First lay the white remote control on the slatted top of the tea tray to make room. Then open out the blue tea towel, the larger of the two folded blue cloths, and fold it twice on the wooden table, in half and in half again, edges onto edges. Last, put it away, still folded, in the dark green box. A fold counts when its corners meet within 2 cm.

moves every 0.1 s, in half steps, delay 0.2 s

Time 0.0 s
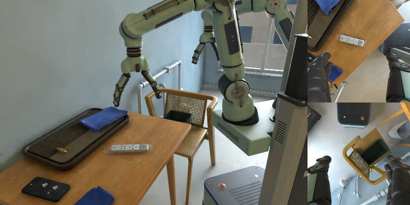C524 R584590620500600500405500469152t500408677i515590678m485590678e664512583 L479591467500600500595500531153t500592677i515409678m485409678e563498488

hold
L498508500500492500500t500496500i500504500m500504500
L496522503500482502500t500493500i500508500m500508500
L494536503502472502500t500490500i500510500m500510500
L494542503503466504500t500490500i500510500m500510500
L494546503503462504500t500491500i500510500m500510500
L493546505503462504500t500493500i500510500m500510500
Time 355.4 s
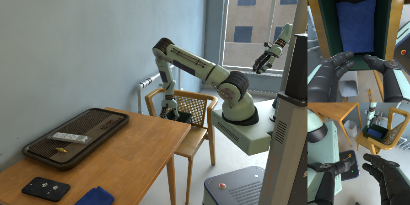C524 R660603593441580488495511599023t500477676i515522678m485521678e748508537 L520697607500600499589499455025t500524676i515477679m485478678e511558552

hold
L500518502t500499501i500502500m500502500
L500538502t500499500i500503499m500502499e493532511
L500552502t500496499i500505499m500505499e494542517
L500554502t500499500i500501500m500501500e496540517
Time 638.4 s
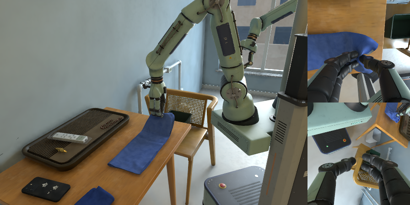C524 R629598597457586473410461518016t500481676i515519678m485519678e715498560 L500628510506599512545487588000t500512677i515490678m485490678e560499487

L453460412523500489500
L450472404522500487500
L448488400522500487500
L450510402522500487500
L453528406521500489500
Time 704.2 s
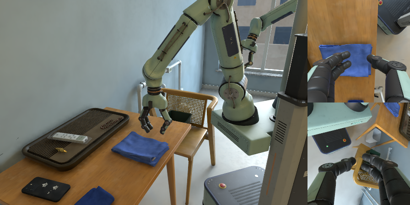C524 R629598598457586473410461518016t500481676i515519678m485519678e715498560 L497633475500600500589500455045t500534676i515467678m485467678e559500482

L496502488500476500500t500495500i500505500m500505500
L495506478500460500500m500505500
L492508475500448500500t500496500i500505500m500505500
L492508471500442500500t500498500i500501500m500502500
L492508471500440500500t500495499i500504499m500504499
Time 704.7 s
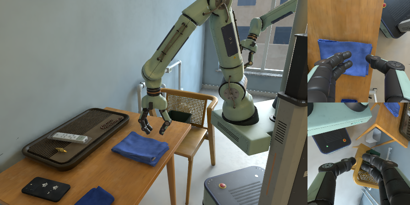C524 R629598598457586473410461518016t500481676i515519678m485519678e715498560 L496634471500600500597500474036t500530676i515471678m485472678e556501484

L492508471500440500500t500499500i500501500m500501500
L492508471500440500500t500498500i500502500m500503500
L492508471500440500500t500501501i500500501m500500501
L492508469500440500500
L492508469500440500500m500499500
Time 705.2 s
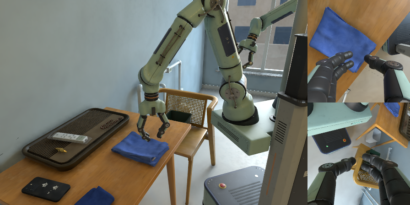C524 R629598598457586473410461518016t500481676i515519678m485519678e715498560 L494636464500600500596500528029t500526676i515474678m485475678e551503486

L492508471500440500500
L492508471498440500500
L492508471498442500500
L493510477500448502500
L496512484500456502500
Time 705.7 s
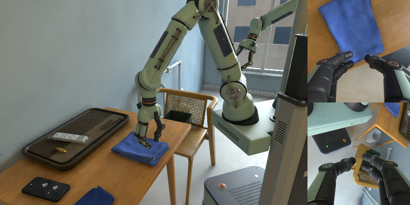C524 R629598598457586473410461518016t500481676i515519678m485519678e715498560 L492638457501600500571499570031t500527677i515474678m485475678e545505487

L498520486500474500500
L498528488500490500500
L497534494
L500534498
L500520500
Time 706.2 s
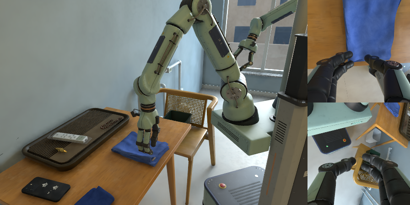C524 R629598598457586473410461518016t500481676i515519678m485519678e715498560 L490643452500600501546499589031t500527677i515474678m485475678e537509489

L500508500
hold
hold
L497500496
L497500492
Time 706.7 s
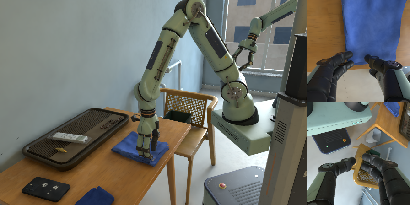C524 R629598598457586473410461518016t500481676i515519678m485519678e715498560 L490647452500600500546500589031t500527677i515474678m485475678e535510490

L497500490
L497500490
L495502491
L495502493
L497500494
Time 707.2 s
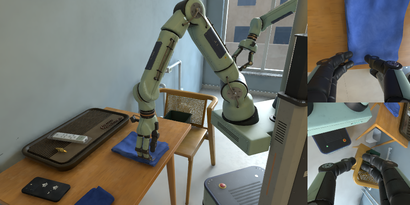C524 R629598598457586473410461518016t500481676i515519678m485519678e715498560 L489647450500600501546500589031t500527677i515474678m485475678e534511489

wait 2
L500500500
hold
L503494504
L503484510
L506482515
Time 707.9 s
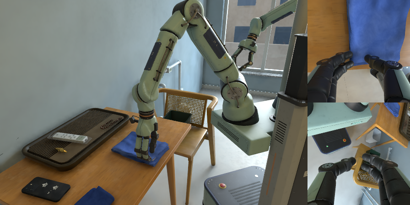C524 R629598597457586473410461518016t500481676i515519678m485519678e715498560 L489647449500600500546500589031t500527677i515474678m485475678e533512489

L509494519
L508508517
L505518509
L502518500
L497516494
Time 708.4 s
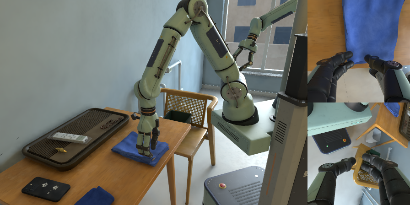C524 R629598597457586473410461518016t500481676i515519678m485519678e715498560 L490646453500600500546500589031t500527677i515474678m485475678e536509489

L495510493
L495504491
L494500487
L494500487
L495502491
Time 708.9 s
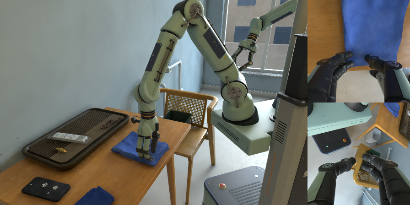C524 R629598598457586473410461518016t500481676i515519678m485519678e715498560 L490649452500600500546500589031t500527677i515474678m485475678e533512490

hold
hold
hold
L502482500
L502466502500498500500
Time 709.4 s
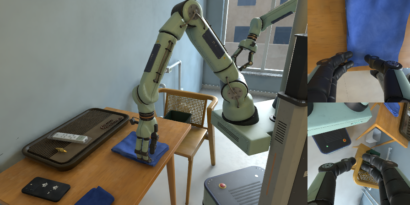C524 R629598597457586473410461518016t500481676i515519678m485519678e715498560 L489649450500600501546500589031t500527677i515474678m485475678e531513489

L501462506500490500500
L502472512500478500500
L501482520500464500500
L502486526500452498500
L502486530498444498500
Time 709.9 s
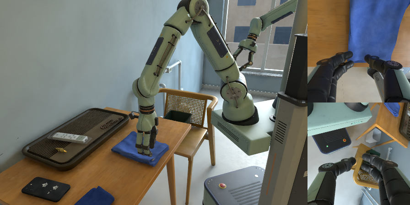C524 R629598597457586473410461518016t500481676i515519678m485519678e715498560 L489642452500600500532500595031t500527677i515474678m485475678e539508489

L502488532498442500500
L502488532500442500500
L502486532500442500500
L502486530500444500500
L504488528500450500500
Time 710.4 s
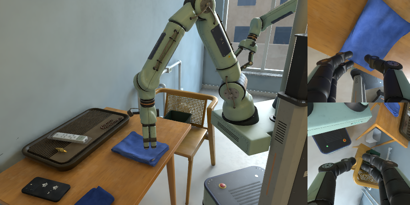C524 R629598597457586473410461518016t500481676i515519678m485519678e715498560 L490639459500600500487500599031t500527677i515474678m485475678e543505489

L503492522500462500500
L500494514500474500500
L499496506500486500500
L500498502
hold
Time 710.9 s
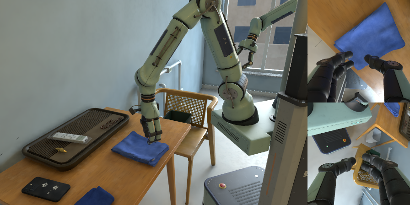C524 R629598598457586473410461518016t500481676i515519678m485519678e715498560 L490637465500600499454501589031t500527677i515474678m485475678e548503487

hold
L492504503500488500500t500503500i500497500m500497500
L485510506502476500500t500506500i500493500m500493500
L477514509502468500500t500507500m500493500
L477514509500466500500
L477512511500464500500
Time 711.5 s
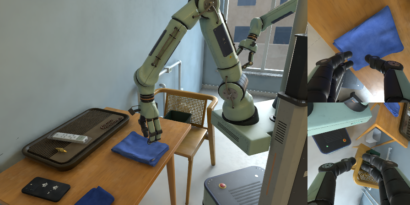C524 R629598598457586473410461518016t500481676i515519678m485519678e715498560 L488638466500600500443500582039t500531677i515470678m485470678e545505489

L475512511500464500500
L475514511500464500500
L477514509500464500500
L481516509500466502500
L483522506500472502500
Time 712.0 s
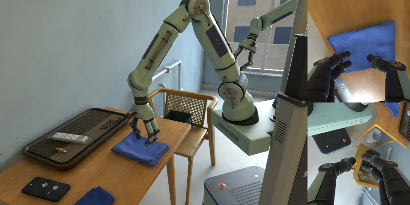C524 R629598597457586473410461518016t500481676i515519678m485519678e715498560 L482641468501600500422501563045t500535677i515467678m485467678e539508493

L489532506500482500500
L494538503
L498526500
hold
hold
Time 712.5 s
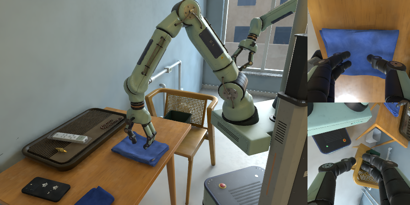C524 R629598598457586473410461518016t500481676i515519678m485519678e715498560 L479648470501600500411501545045t500535677i515467678m485467678e531512498

hold
hold
L500502502
L500506502
L500512500
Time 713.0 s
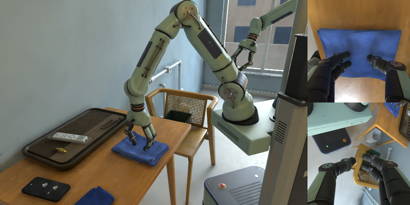C524 R629598597457586473410461518016t500481676i515519678m485519678e715498560 L479649470500600500411500546045t500535677i515467678m485467678e530513499

L502512498
L502512500
L500500500i500499500
hold
hold
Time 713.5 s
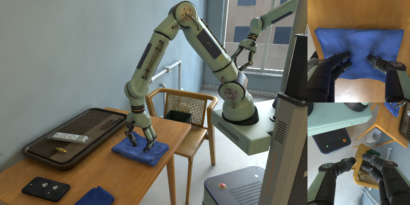C524 R629598598457586473410461518016t500481676i515519678m485519678e715498560 L479651470501600500411500546045t500535677i515468678m485468678e529514499

Li500499500
L500500500
Lm500499501
hold
L511500494t500499499m500499500
L523502489i500499500
L532502483
L532502483i500498500
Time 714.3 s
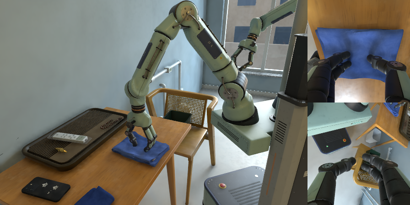C524 R629598598457586473410461518016t500481676i515519678m485519678e715498560 L480651469501600500411500546045t500534676i515467678m485467678e529514499

L532500483
L532500483
L532502483t500500501m500498500
L532502483
L532500483500500500500
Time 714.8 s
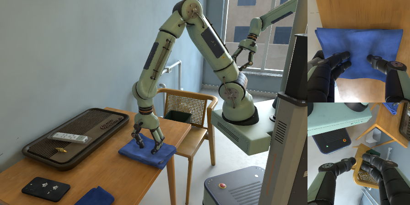C524 R629598598457586473410461518016t500481676i515519678m485519678e715498560 L489651465500600500411500546045t500534676i515467678m485467678e534511495

L530500486
L521502491m500499501
hold
Li500499501
hold
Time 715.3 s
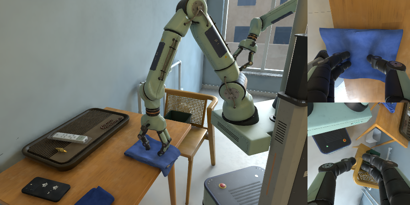C524 R629598598457586473410461518016t500481676i515519678m485519678e715498560 L495651462500600500411500546045t500534677i515467678m485467678e536509492

Lt500501500
hold
hold
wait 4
Le503498490
hold
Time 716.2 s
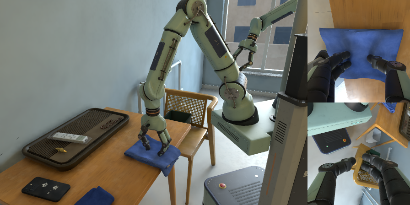C524 R629598598457586473410461518016t500481676i515519678m485519678e715498560 L495651462500600500411500546046t500535677i515467678m485467678e536509492

L500496498t500502500i500497500m500497500
L502472500t500506500i500493500m500493500
L506448497500500502500t500510500i500488500m500488500
L519444489504500512500t500511500i500488500m500489500
L532458483509500519500t500510500i500490500m500490500
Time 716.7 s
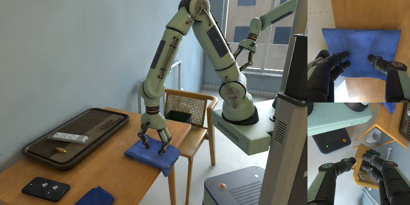C524 R629598598457586473410461518016t500481676i515519678m485519678e715498560 L495645461500600500411500546057t500540677i515461678m485461678e543506489

L539478478513500522500i500495500m500495500
L541494478513500524500
L543502478513500524500
L541504478511500525500
L539504478511500525500
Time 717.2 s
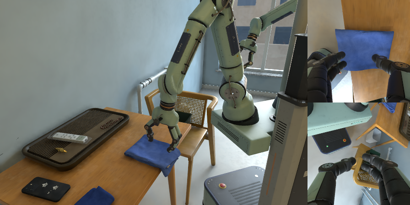C524 R629598598457586473410461518016t500481676i515519678m485519678e715498560 L504640457480597510413478544075t500550677i515452678m485452678e561500479

L541504478511500525500e571506432
L545504478513500524500e586514421
L547506475514500526500e601524411
L545510478514500528500e608536404
L541514478514500528500e606546409
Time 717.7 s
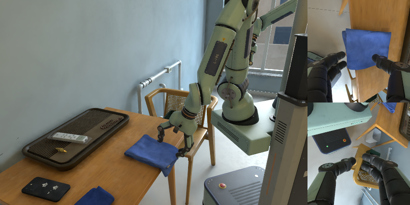C524 R629598598457586473410461518016t500481676i515519678m485519678e715498560 L514641452461590520420456541075t500550677i515452678m485452678e576501465

L536518483514500528500e601558415
L528520486514502530500e596568418
L521522489516500530500e588576421
L517526490517500532500e578586425
L515528492517500534500e567592430
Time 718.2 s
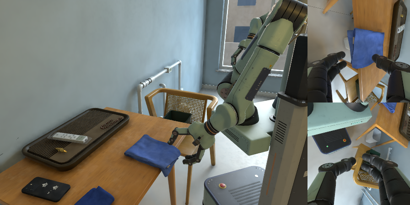C524 R629598598457586473410461518016t500481676i515519678m485519678e715498560 L523645447437570532437429532075t500550677i515452678m485452678e609519436

L513530494517500534500e555596434
L511532494517500534500e544600437
L509534495517500534500e532604443
L509534495517500532500e521604449
L507534495517500532500e516604453
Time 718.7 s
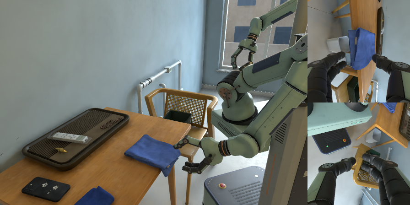C524 R629598597457586473410461518016t500481676i515519678m485519678e715498560 L526653446419542541463409519075t500550677i515452678m485452678e623545419

L504532497516500530500e519606461
L493530505511500521500
L485524510506500511500
L487514508
hold
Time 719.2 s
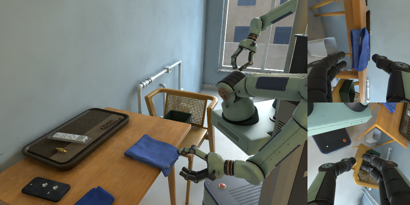C524 R629598597457586473410461518016t500481676i515519678m485519678e715498560 L525659446412518545484402509075t500550677i515452678m485452678e627566411

L500498500500500500500
hold
hold
L492500503
L483500508
L476500513
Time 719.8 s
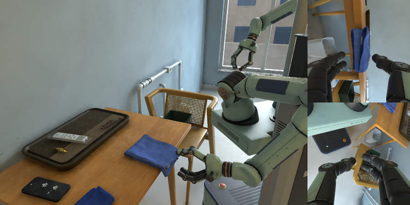C524 R629598597457586473410461518016t500481676i515519678m485519678e715498560 L524660446412517545485401508075t500550677i515452678m485452678e627570410

L474500514
L476500513
L475500511
L475500511
L474500514
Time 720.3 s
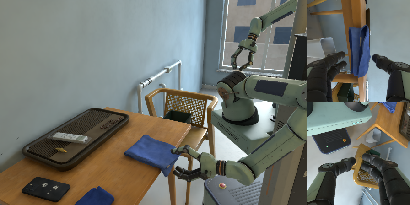C524 R629598597457586473410461518016t500481676i515519678m485519678e715498560 L519660449412517545485401508075t500550677i515452678m485452678e624572409

L474500514
L476500513
L483500510
hold
hold
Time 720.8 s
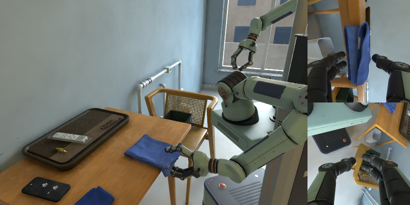C524 R629598597457586473410461518016t500481676i515519678m485519678e715498560 L512660453412517545485401508075t500550677i515452678m485452678e621576406

hold
L500498498t500497500i500502500m500502500
L499496496t500495500i500505500m500505500
L501494496t500495500
L504496497t500495500i500505500m500505500
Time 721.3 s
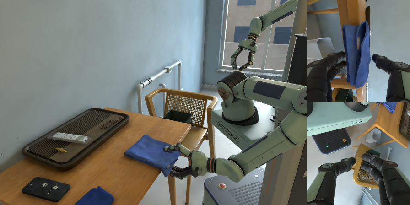C524 R629598597457586473410461518016t500481676i515519678m485519678e715498560 L511660453412517545485401508073t500548677i515453678m485453678e621575407

L504496499t500495500i500505500m500505500
L504496499t500495500i500505500m500505500
L504494499t500495500i500505500m500505500
L504494497t500495500i500505500m500505500
L504494497t500495500i500506500m500506500
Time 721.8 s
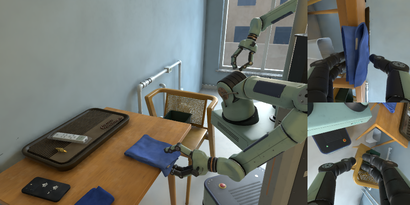C524 R629598597457586473410461518016t500481676i515519678m485519678e715498560 L512659453412517545485401508058t500541677i515460678m485461678e621574407

Lt500495500i500506500m500506500
L504496499t500495500i500506500m500506500
L504496497t500494500i500506500m500506500
L504496497t500494500i500506500m500506500
L504498497t500494500i500506500m500506500
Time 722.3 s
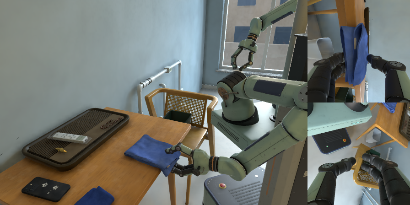C524 R629598597457586473410461518016t500481676i515519678m485519678e715498560 L513658452412517545485401508042t500533677i515469678m485469678e622572408

Lt500494500i500506500m500506500
L502500500t500495500i500506500m500506500
L502500500t500495500i500506500m500506500
Lt500495500i500506500m500506500
Lt500495500i500506500m500506500
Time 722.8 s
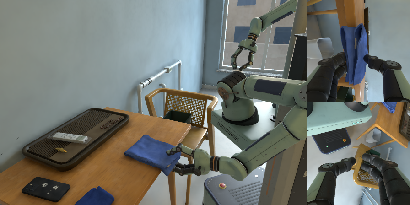C524 R629598597457586473410461518016t500481676i515519678m485519678e715498560 L514657452412517545485401508025t500524677i515478678m485478678e622571408

Lt500495500i500506500m500506500
Lt500495500i500506500m500506500
Lt500495500i500506500m500506500
Lt500494500i500506500m500506500
Lt500494499i500506499m500506499
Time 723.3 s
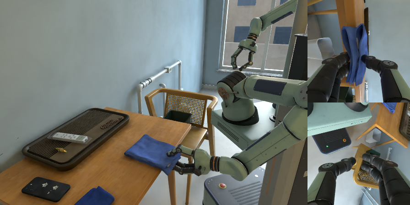C524 R629598597457586473410461518016t500481676i515519678m485519678e715498560 L514657452412517545485401508009t500517677i515486679m485486679e622571408

Lt500493499i500507499m500507499
Lt500497499i500507499m500507499
Li500507499m500507499
Lt500494498i500504498m500504498
Lt500489496i500506497m500506497
L502494500500502498500t500484494i500509496m500509496
L513486494t500483493i500512495m500512495
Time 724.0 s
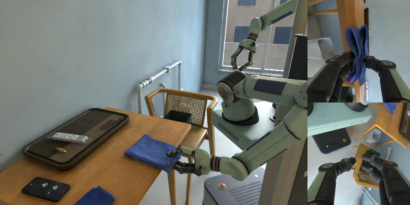C524 R629598597457586473410461518016t500481676i515519678m485519678e715498560 L514657451412517545485402508004t500517678i515491679m485491679e622571408

L515470494495500493500
L508454497489500481500e497400535
L496444503486500472500e485372549
L492444503486500470500e474366558
L492444503486500470500e461370568
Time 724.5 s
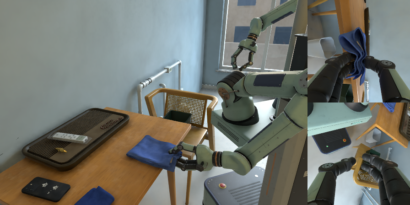C524 R629598597457586473410461518016t500481676i515519678m485519678e715498560 L516652451414525544478403512002t500515678i515491679m485491679e622559412

L491448505486500472500e454376575
L489452508486500474500e445384582
L487454508487500476500e440394589
L485458508487500476500e435404596
L483460510487500476500e431414600
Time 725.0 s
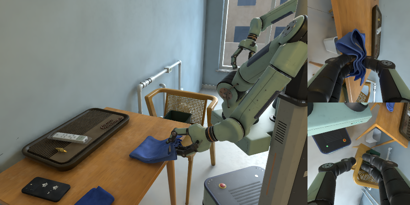C524 R629598597457586473410461518016t500481676i515519678m485519678e715498560 L514639452425553539453415524001t500514678i515491679m485491679e611525430

L483464510489500479500e433430598
L483466508489500481500e438444593
L485470508491500481500e446456590
L485470508492502483500e455466585
L487474508492502483500e468476573
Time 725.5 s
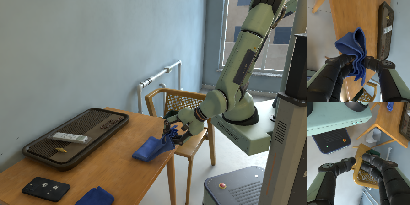C524 R629598597457586473410461518016t500481676i515519678m485519678e715498560 L510628454439573531435432534001t500514678i515491679m485491679e589501462

L487474508492500485500e480480561
L487474510492500485500e487484552
L486474512492500483500e492488547
L484472512491500479500e496492543
L482468513491500479500e496494541
